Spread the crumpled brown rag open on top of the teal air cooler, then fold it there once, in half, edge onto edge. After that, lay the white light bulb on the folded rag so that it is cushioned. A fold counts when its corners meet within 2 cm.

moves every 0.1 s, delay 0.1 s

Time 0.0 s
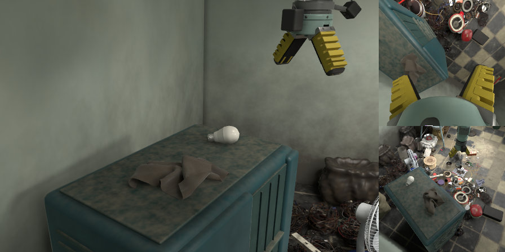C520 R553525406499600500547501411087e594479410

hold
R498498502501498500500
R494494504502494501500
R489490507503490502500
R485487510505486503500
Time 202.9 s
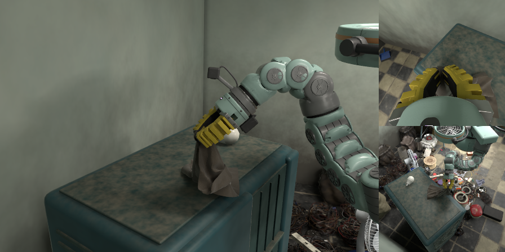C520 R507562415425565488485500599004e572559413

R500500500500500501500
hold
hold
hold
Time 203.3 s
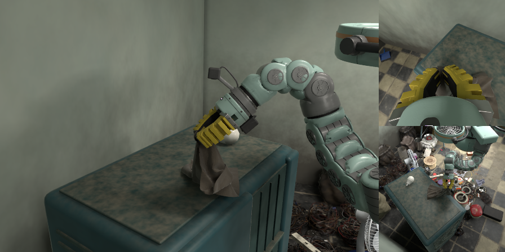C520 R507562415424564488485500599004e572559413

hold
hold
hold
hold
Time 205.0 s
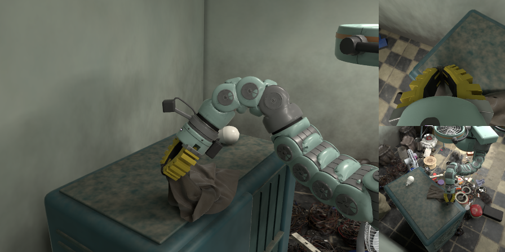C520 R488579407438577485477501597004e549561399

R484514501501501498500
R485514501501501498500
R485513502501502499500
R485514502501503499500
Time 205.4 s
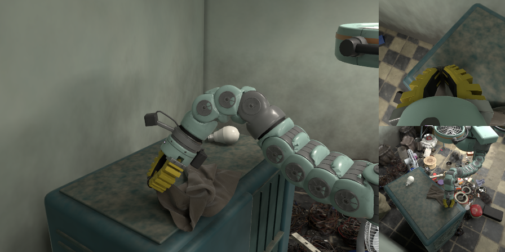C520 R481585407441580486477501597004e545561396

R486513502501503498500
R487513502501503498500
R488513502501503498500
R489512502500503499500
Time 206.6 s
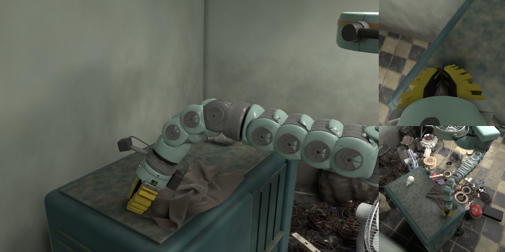C520 R470597407446584492485500599004e536552396

hold
R501496501502497501500
R504492502503493501500e502503499
R507490502504491501500e504503501
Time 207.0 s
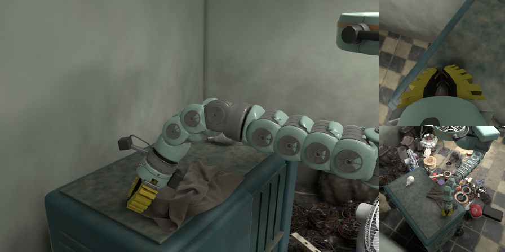C520 R470596408446584492483499599004e537553396

R507489502504491501500
R507489502504491501500
R507491502504490501500
R507489503504490501500
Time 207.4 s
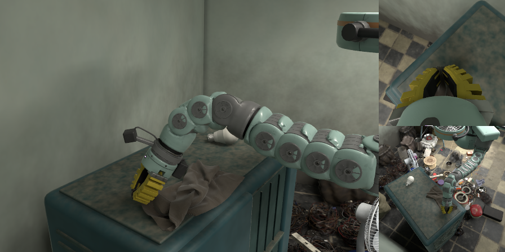C520 R474591409445583489469492595004e539555397

R507489502504490501500
R508488501504490502500
R509489502504491503500
R509490502504491503500
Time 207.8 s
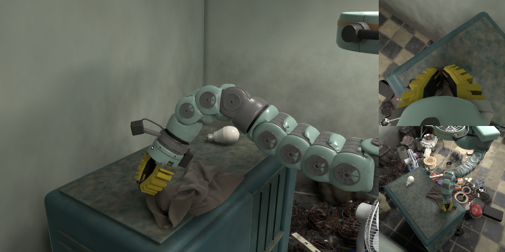C520 R477586409445582487456485588004e542556400

R509489502504490503500
R509489502503490503500
R510489502503490503500
R510490502504490504500
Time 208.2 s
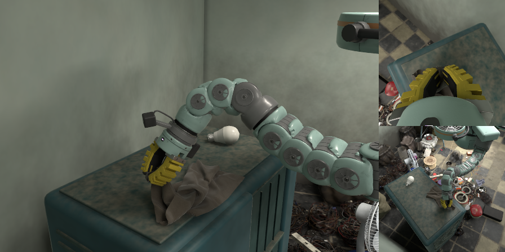C520 R481581410443580483444477580004e545557403

R509489502504490504500
R510489501503490503500
R510489501503490503500
R510489502504490504500
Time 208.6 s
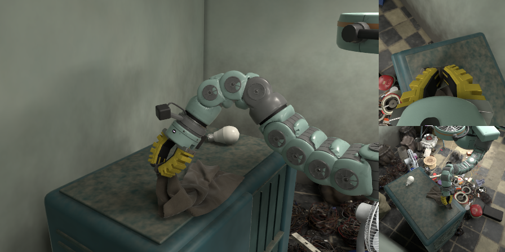C520 R485577411441579480436470571004e548557406

R509489502504490504500
R509490501503491504500
R508492500503492503500
R508493501503492503500
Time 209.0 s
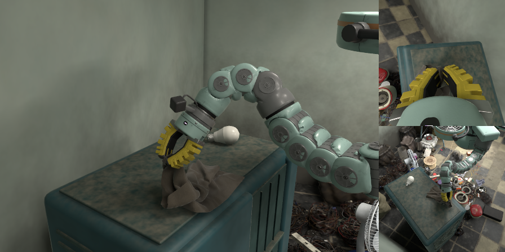C520 R489572411440576476429462559004e551556410

R507492501504492504500
R507492502504493504500
R507492500503492504500
R508493501503492503500
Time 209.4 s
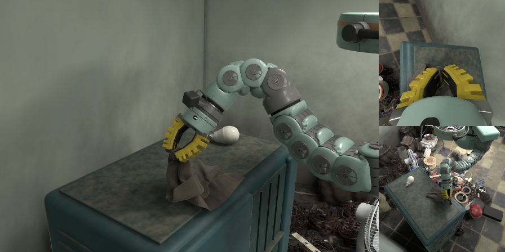C520 R493569412438574474425454548004e554556412

R508493501503493503500
R506494501503493503500
R505495501503494502500
R504496500e503497499
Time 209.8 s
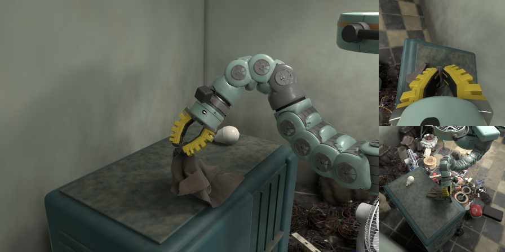C520 R496566412438572470423448536004e557555415

R502498500500499501500e502498498
hold
hold
hold
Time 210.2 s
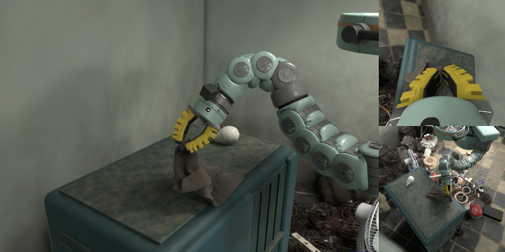C520 R497565412437572470423447534004e558554415

R500500500
hold
hold
hold
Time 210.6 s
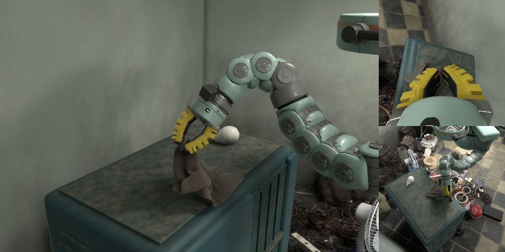C520 R497565412437572470423447534004e558554415

hold
hold
hold
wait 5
R499502509501500501500
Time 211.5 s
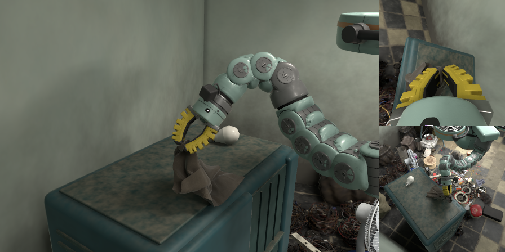C520 R497565412437572470423447534004e558554415

R498503517502500502500
R497504522503501503500
R497505522503501503500
R497508521502501502500
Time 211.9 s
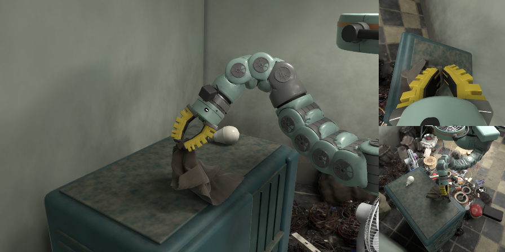C520 R496566419435571472424443533004e558554417

R496510519503502502500
R496513516503503501500
R497514514503503500500
R497514514503503500500
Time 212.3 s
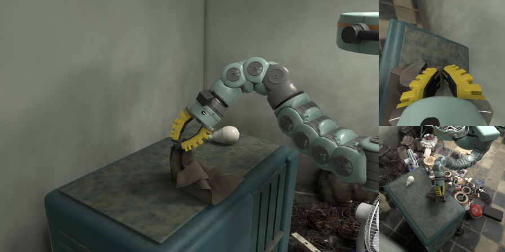C520 R494570426433570476426441533004e558555418

R497515513503503500500
R497515511503503499500
R497513510502503499500
R498507506501502500500
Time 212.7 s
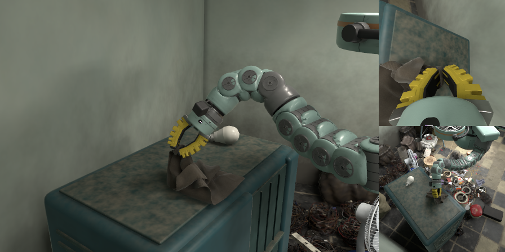C520 R493577432433572481427440533004e557557419

R500503502
hold
hold
hold
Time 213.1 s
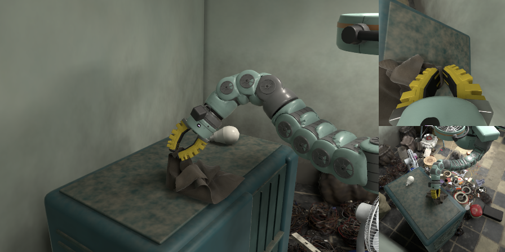C520 R493579434433572483428440534004e557558419

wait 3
Re502504504
hold
Re503503505
hold
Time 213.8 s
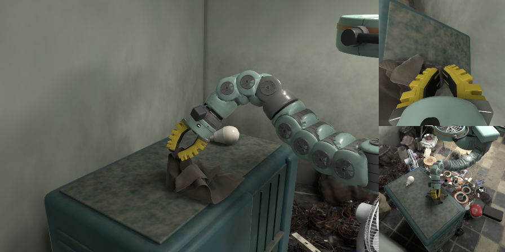C520 R493579433433572483427440534004e557559419

R500499501
hold
R500499501e504500504
Re505500504
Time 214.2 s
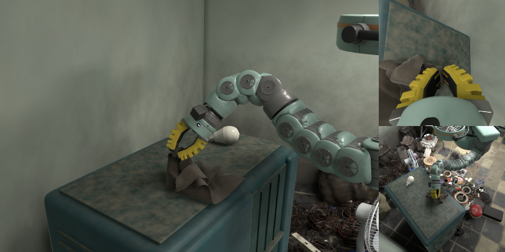C520 R493578434433572483427440534004e558559421

hold
R500497500500500501500e505495501
Re506496501
R501500500e506495501
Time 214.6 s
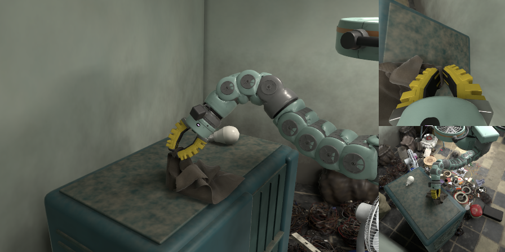C520 R492578433433572484427440534004e559558422

R500500499e505495501
Re505492502
R501492497
R502482492500500501500
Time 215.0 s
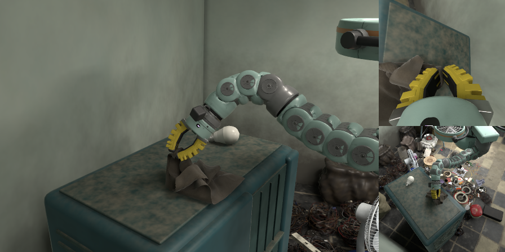C520 R493579433433572483427440534004e561556423

R502479487
R502475486
R502473483e500483493
R502474481e504480493
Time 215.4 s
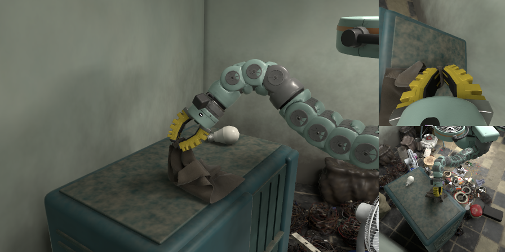C520 R494570429432572484428440534004e562552421

R504478479499500500500e508480494
R506481477e508484492
R505479476e504489489
R506484474e500496488
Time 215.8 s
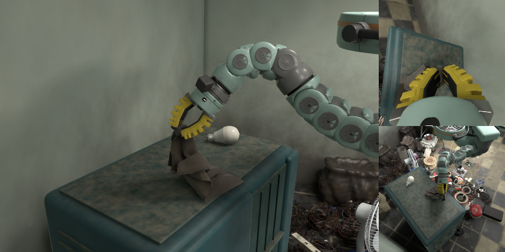C520 R495560420432572484428440534004e564544418

R507484473e500495484
R505484473
R505488476
R505489479
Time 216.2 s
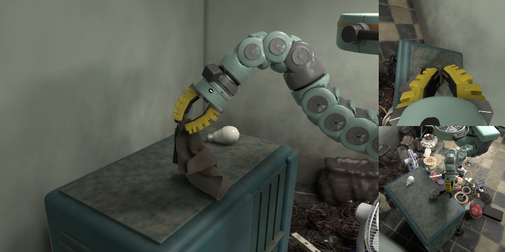C520 R498553408432572484428440534004e564542412

R503492487
hold
hold
hold
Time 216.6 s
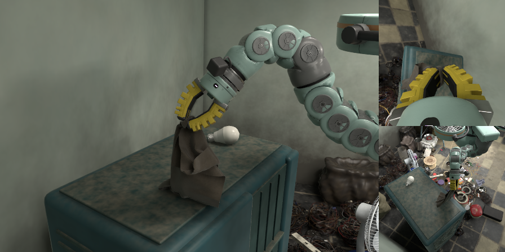C520 R499550402432572484428440534004e564541409

hold
hold
hold
hold
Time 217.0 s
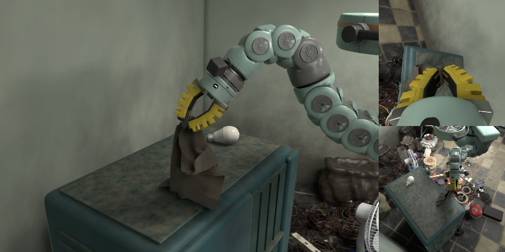C520 R499550402432572484428440534004e564541409

hold
hold
hold
hold
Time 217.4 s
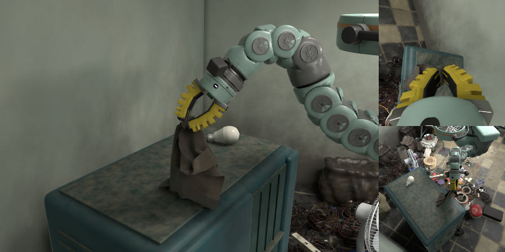C520 R499550402432572484428440534004e564541409

hold
R500499500
R500495500e501494500
R500489499e501488499
R500483500e501483499
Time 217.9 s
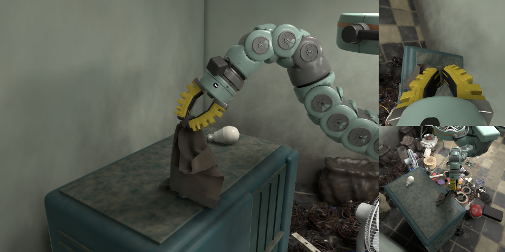C520 R499549402433572483428440534004e564540409

R500478500e500479500
R500474501e499474502
R499473500e499474502
R500476500e499477501
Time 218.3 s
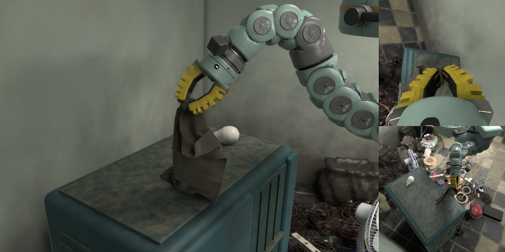C520 R499539402432572484428440534004e564531409

R500479500e500479500
R500480500e500479500
R500480500e500479500
R500479500e500479500
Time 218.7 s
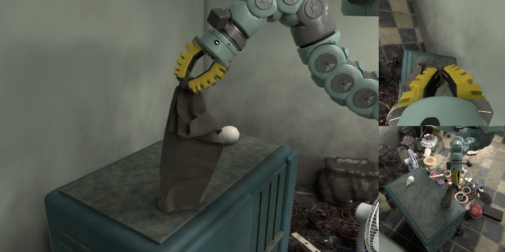C520 R499529402433572483428440534004e564521409

R500479500e500479500
R500480500e500480500
R500481500e500481500
R500482501e500481500
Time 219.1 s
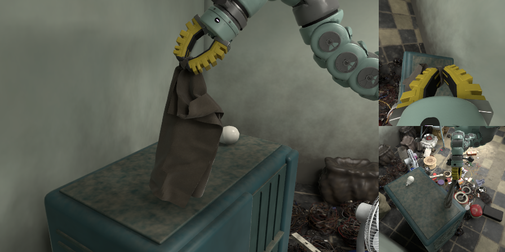C520 R499520402432572484428440534004e564512409

R500479500e500479500
R500478500e500479500
R500480500e500481500
R500485500e501484499
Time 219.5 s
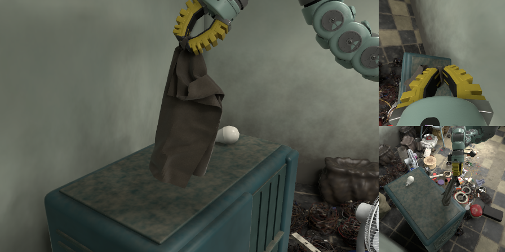C520 R499511402432572484428440534004e564503409

R500491500e501489497
Re501496498
hold
hold
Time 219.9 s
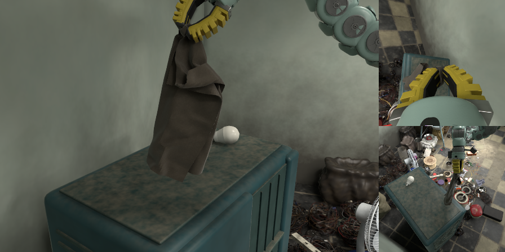C520 R499508402433572483428440534004e564498409

hold
hold
hold
hold
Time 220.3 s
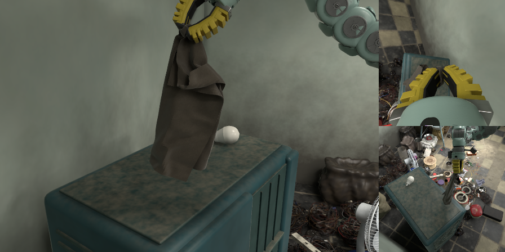C520 R499507402432572484428440534004e564498409

hold
hold
hold
hold
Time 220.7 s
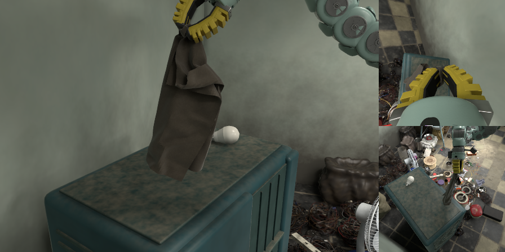C520 R499507402432572484428440534004e564498409

hold
hold
hold
hold
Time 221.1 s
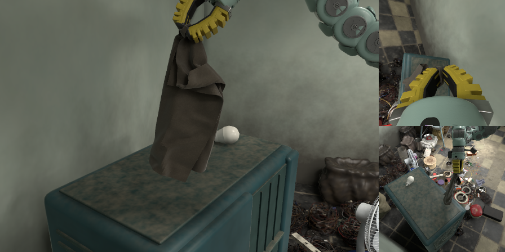C520 R499507402432572484428440534004e564498409

hold
hold
hold
hold
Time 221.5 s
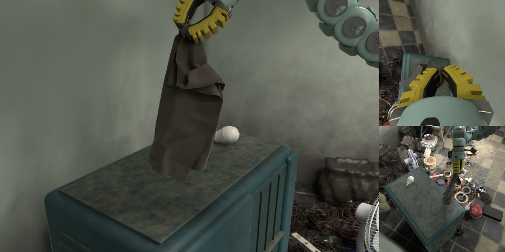C520 R499507402432572484428440534004e564498409

hold
hold
hold
hold
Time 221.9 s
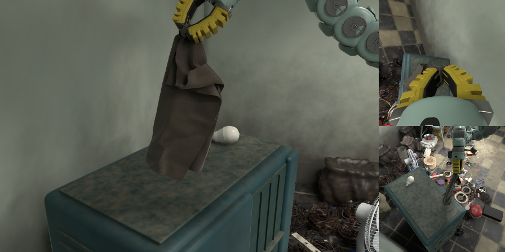C520 R499507402432572484428440534004e564498409

hold
hold
hold
hold
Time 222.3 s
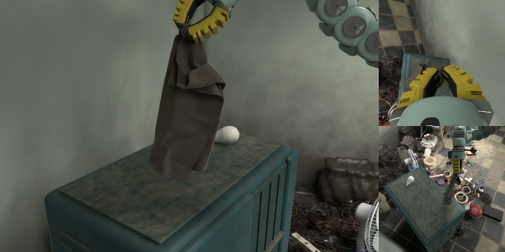C520 R499507402432572484428440534004e564498409

hold
hold
hold
hold
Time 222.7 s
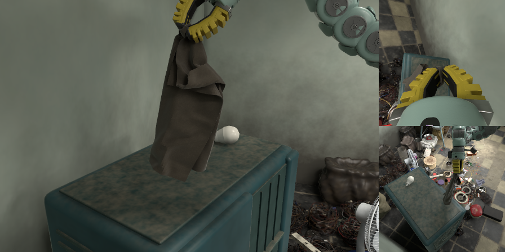C520 R499507402432572484428440534004e564498409

hold
hold
hold
hold
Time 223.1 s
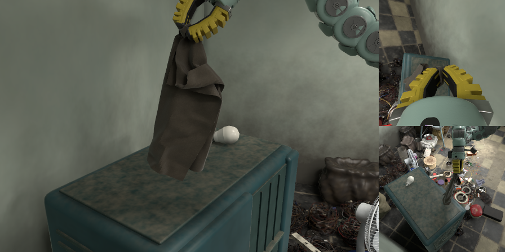C520 R499507402432572484428440534004e564498409

hold
hold
hold
hold
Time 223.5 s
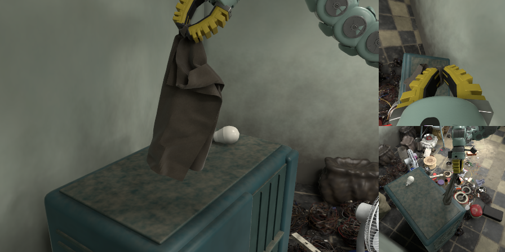C520 R499507402432572484428440534004e564498409

hold
hold
hold
hold
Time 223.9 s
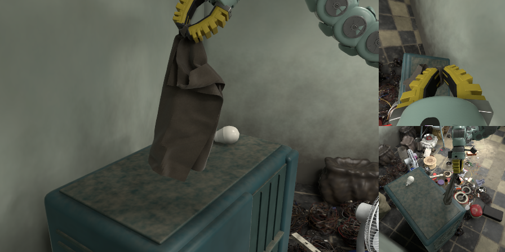C520 R499507402432572484428440534004e564498409

hold
hold
R502502504498503500500
R504503508496505499500
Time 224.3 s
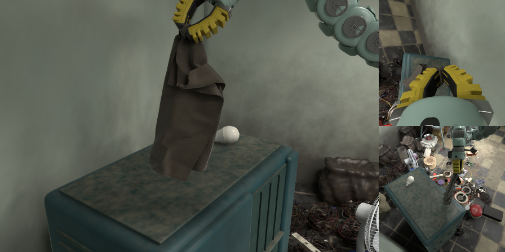C520 R499507402432572484428440534004e564498409

R505504511495507499500
R505505511495507499500
R505506511494507499500
R505505512494507499500
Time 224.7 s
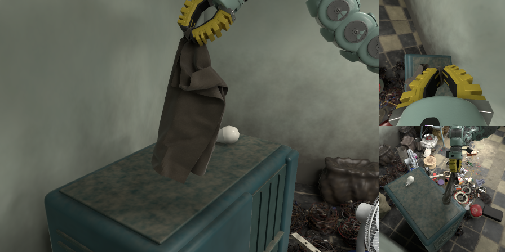C520 R502509407432571485431444546004e565501409

R505504512495508498500
R505504511495508498500
R505504511494507499500
R505505512494507499500
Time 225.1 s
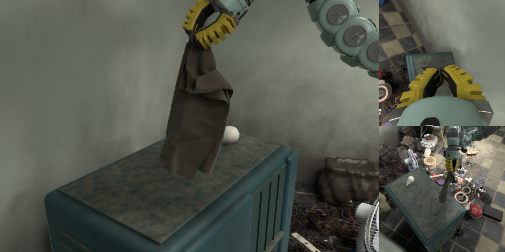C520 R504511413431571487437450560004e567504411

R505505511495507499500
R505505511495507499500
R505505511495507499500
R505505511494508499500
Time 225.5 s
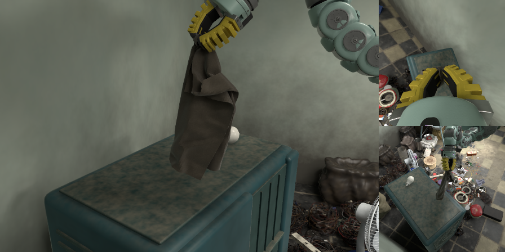C520 R506513418431571489443456570004e568506413

R505505511494508499500
R505505512495507498500
R505505512495507498500
R505504511494508499500
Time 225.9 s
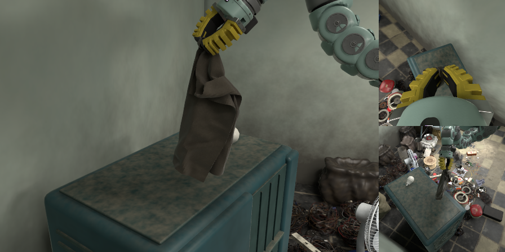C520 R508515422431572490450463578004e569508414

R505504511494508500500
R504505511495507499500
R505505512495507499500
R505505511495507499500
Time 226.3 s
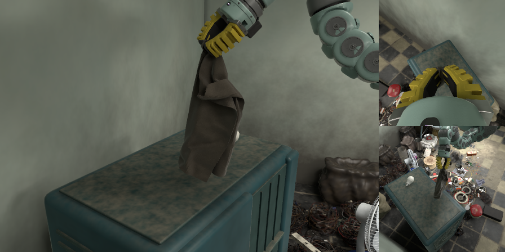C520 R511518427431572492460471587004e570510417

R502506507495507499500
R499508501495505499500e501505497
R495511494497504499500e496507488
R492514489498503499500
